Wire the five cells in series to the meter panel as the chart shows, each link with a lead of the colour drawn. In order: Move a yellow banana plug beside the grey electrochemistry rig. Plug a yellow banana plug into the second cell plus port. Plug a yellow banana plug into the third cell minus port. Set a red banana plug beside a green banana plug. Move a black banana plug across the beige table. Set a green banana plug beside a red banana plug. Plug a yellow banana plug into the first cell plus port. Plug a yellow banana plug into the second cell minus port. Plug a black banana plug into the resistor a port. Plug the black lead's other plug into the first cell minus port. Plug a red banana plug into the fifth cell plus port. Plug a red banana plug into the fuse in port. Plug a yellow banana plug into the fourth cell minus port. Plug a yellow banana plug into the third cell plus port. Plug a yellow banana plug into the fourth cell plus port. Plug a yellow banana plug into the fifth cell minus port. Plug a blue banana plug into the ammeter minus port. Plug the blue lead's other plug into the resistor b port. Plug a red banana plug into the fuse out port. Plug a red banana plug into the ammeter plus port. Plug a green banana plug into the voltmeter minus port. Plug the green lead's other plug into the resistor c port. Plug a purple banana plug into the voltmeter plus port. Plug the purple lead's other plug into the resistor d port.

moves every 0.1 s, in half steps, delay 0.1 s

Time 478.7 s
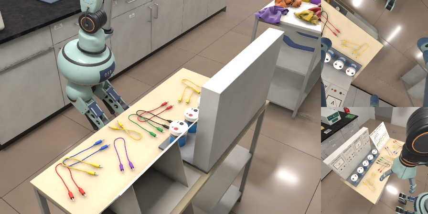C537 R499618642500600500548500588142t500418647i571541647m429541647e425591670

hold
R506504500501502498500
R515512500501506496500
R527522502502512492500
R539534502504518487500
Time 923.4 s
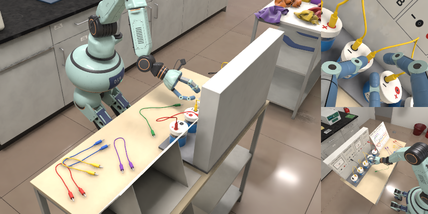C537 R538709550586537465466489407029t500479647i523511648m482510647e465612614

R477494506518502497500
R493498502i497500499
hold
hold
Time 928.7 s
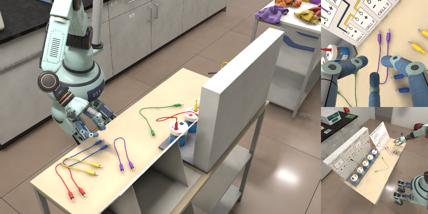C537 R444710483570567476437574521026t500479647i518511647m482510647e410612564

B497477500
B498481500
B498485500
B499491500
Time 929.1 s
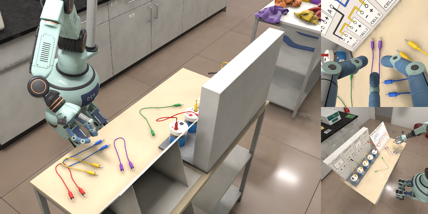C537 R439710476570567476437574521026t500479647i518511647m482510647e405612557

hold
hold
hold
hold
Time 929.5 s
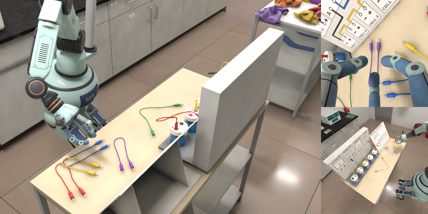C537 R439709476570567476437574521026t500479647i518511647m482510647e405612557

hold
R502510499t500501500
R502522499
R504538495
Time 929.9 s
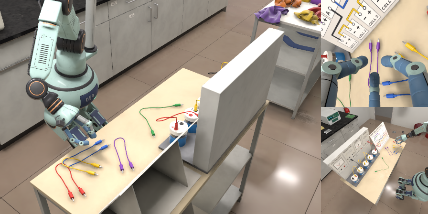C537 R439712475570567476437574521025t500480647i518511647m482510647e405613555

R504552493
R505562491500502500500
R505564491
R505562489
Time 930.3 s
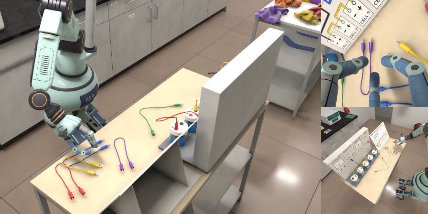C537 R440724473570567476437575522025t500480647i518511647m482510647e405620548

R507556490
R506544494
R503530497500502500500
hold
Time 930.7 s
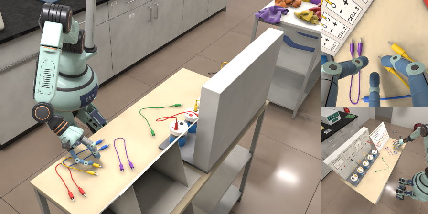C537 R441734472570567475437575522025t500480647i518511647m482510647e406626543

R498504499
hold
hold
R502508501
R503518503501500502500
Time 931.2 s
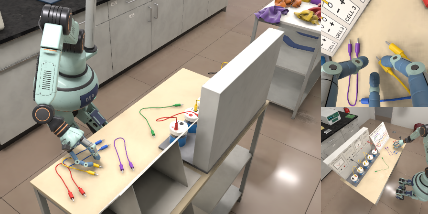C537 R441735472570567475437575522025t500480647i518511647m482510647e406627543

R503520503
R502514501
R500512500
R500510500
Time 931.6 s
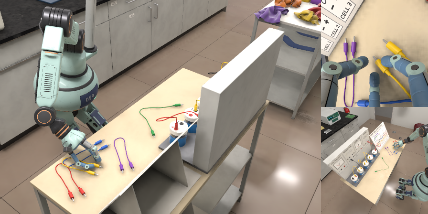C537 R441738472569568475436574523025t500480647i518511647m482510647e406629541

R500508500
R501508498
R501508498
R500506500
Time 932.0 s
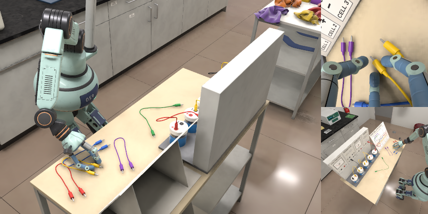C537 R441740472569568475436574523025t500480647i518511647m482510647e406630540

R500506500
hold
R501506498
Rm500502500
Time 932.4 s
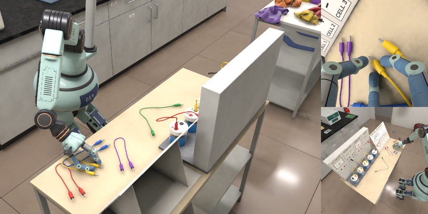C537 R441741472569568475436574523023t500480647i517509646m482508646e406630540

R502506501
R502506501i501503501
Rm500504501
Ri500504501m499504501
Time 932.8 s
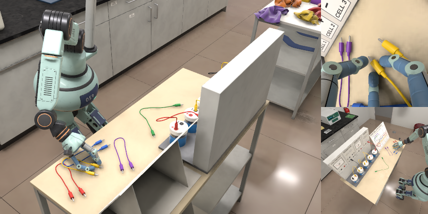C537 R441741472569568475436574523023t500480647i517508646m483508646e406630540

Ri501505501m499505501
hold
Ri501506501
Rt500503499i498501500m502502500
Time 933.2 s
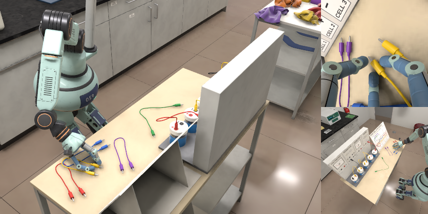C537 R441741472569568475436574523023t500480647i517508646m483508646e406630540

R500508500t500506498i494498498m506498498
Rt500508496i491496496m509496496
Rt500507497i490496496m510496496
R502504501t500505498
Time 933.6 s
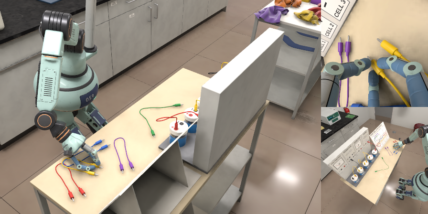C537 R441742472569568475436574523010t500487644i512505644m487505644e406631540

Rt500500501i497500500m503500500
Rt500501500i494500498m505500498
Ri493499498m506499498
Rt500502499
hold
Ri494500497
hold
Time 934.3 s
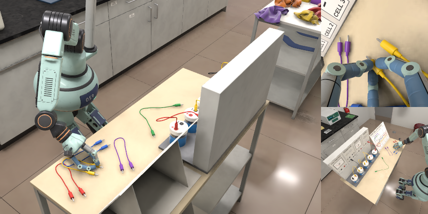C537 R441742472569568475436574523008t500489643i512504644m488504644e406631540

hold
hold
R500502500
R500504500
R498506499
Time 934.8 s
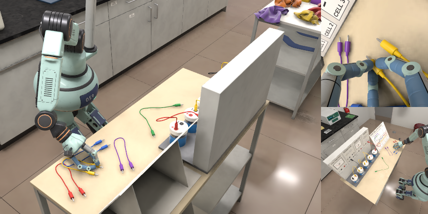C537 R441742472570568475436574523008t500489643i512503644m488503644e406631540

hold
Rm507501497
R500504500
hold
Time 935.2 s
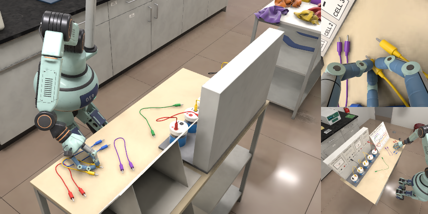C537 R441743472570567475436574523008t500489643i512503643m488503643e406631539

Rm507502498
hold
Ri494502498
R500500500
R500496500
R500492500i494501498
R500486500i494499498m506499498
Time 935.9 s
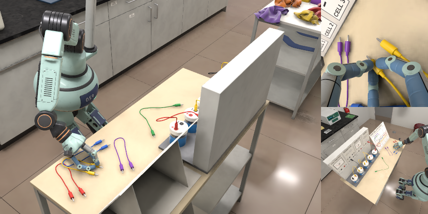C537 R441742472569568475436574523008t500490643i512505644m488505644e406631540

R500482500m506499497
R500480500
R501478502
R503480505i493499497
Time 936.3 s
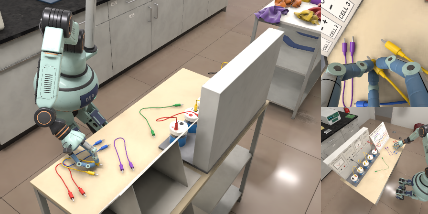C537 R441737472569568475436574523008t500490643i513504644m488505644e406628542

R503488505
hold
hold
hold
R502490501498498499500
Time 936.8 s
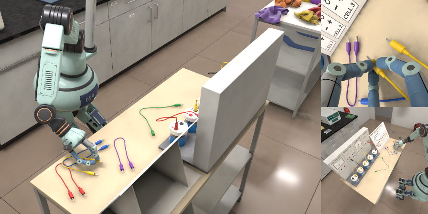C537 R442736473569568475436574523008t500490643i513504644m488505644e406627543

R504480501496498501500
R505464504494498500500
R509456505491496501500
R511458505486490504500
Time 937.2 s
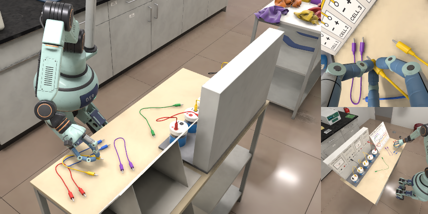C537 R443729473570567474436574518008t500490643i513504644m488505644e407622547

R513468506483486507500
R510474507483482507500
R508476507481480509500
R510476509481480509500
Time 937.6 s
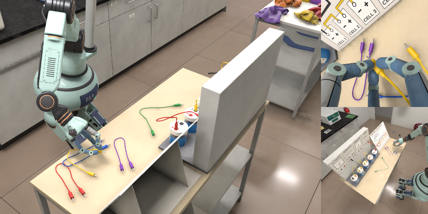C537 R445723475569567473430572500008t500490643i512504644m488505644e408618551

R514476510483482509500
R515478513483482509500
R514478517481480507500
R517478520481478507500
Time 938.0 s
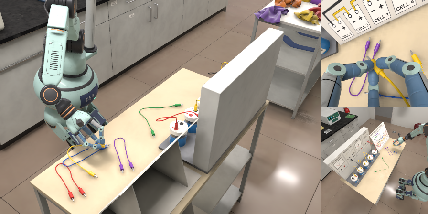C537 R448718478568568474427566480008t500490643i512504644m488505644e410614555

R518478522483480507500
R518480522485480508500
R516478522483478507500
R516480522483478507500
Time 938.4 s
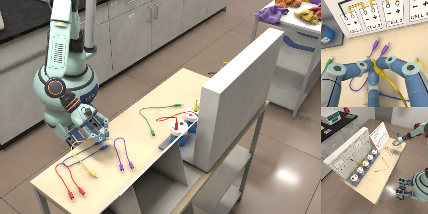C537 R452713482568569476428557461008t500490643i512504644m488505644e411610560

R520480525483478507500
R521482525483478507500
R522484524485480508500
R522486524485478508500
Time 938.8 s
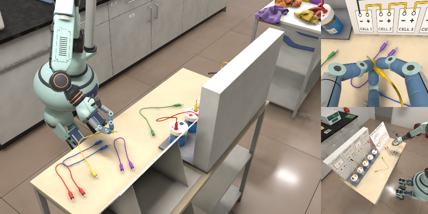C537 R456709488568570478433547443008t500490643i512504644m488505644e413607566

R522486524484478505500
R523488522484478505500
R523492522486478506500
R523494522486478506500
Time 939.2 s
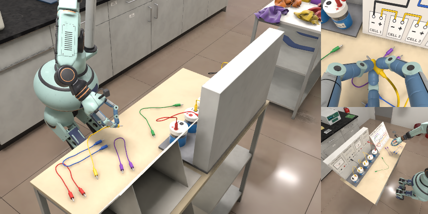C537 R461707493568571481442536427008t500490643i512504644m488505644e415605569

R523492522484478505500
R520494523484478505500
R522496524484476505500
R523494522486476506500
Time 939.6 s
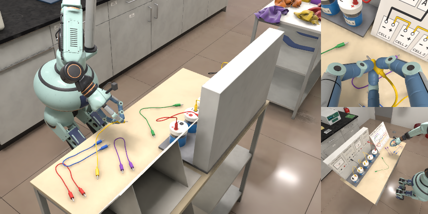C537 R466706498568571483454524415008t500490643i512504644m488505644e416603573

R523492522486476506500
R522494524484478505500
R521494525484478505500
R521494525486478504500
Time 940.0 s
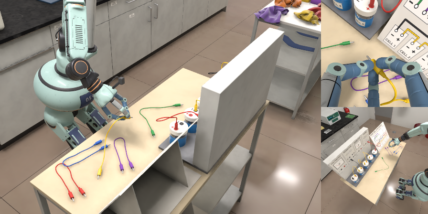C537 R471705503567573486468512406008t500490643i512504644m488505644e418602576

R522494524486476504500
R522494524484476504500
R522494524484476504500
R523496522484478504500
